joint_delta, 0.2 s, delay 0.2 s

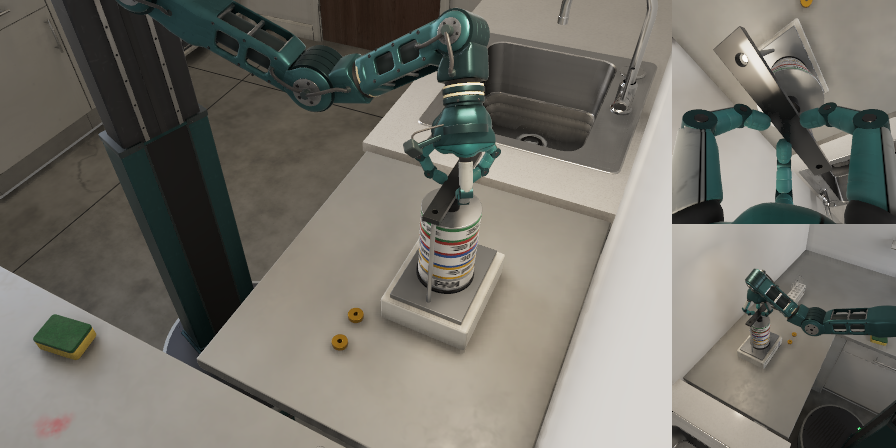R joints -26 58 65 -38 -101 -126, 632 190 285, 3 1 -100, -73 68 -2, 35, tips 0 -25 135, 24 14 136, -20 12 135. Torso joints 817. Base. Camera 1064 -404 932, -56 43 -71, 66 74 -7

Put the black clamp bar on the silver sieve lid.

R500492495502510508485t500503499i488493494m508495495 B500500500
